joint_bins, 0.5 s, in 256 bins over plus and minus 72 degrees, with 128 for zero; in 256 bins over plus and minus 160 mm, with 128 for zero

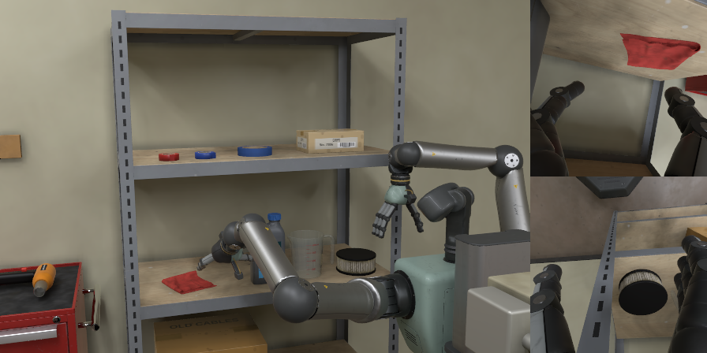R joints 169 3 -105 91 -85 79 80, 302 36 189, 0 0 -100, 0 100 0, 126, tips 0 -75 145, 23 74 147, 0 74 147, -23 74 147. L joints 68 128 -42 117 -52 19 27, 411 595 107, 82 5 -56, -15 98 -13, 91, tips 0 63 145, 23 -104 128, 0 -46 147, -23 -102 130. Torso joints 505. Camera -1202 901 623, 95 -27 -15, -27 -96 -1

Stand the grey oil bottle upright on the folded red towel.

128 128 128 128 128 128 128 255 128 128 128 128 128 128 128 128 128 128 128 128 136 134 124 130 130 138 122 184 128 128 128 128 128 128 128 128 128 128 128 128 128
